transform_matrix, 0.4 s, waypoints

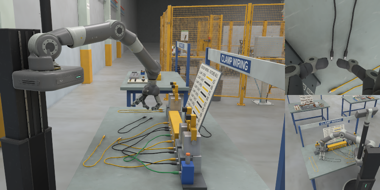R 333 636 924, -6 0 -100, -99 16 6, 18, tips 0 -22 158, 30 125 157, 0 20 161, -30 124 157. Base. Camera 933 -948 1409, -37 90 -22, 92 38 0
matrix: -0.155 -0.986 -0.056 0.333 -0.988 0.155 0.000 0.636 0.009 0.056 -0.998 0.924; gripper: 0.018; thumb: 0.000 -0.022 0.158; index: 0.030 0.125 0.157; middle: 0.000 0.020 0.161; ring: -0.030 0.124 0.157
base: 0.000 0.000 0.000

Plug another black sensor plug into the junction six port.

matrix: -0.156 -0.986 -0.056 0.328 -0.988 0.155 0.009 0.647 0.000 0.056 -0.998 0.917; index: 0.030 0.124 0.157; middle: 0.000 0.020 0.160; ring: -0.030 0.125 0.157
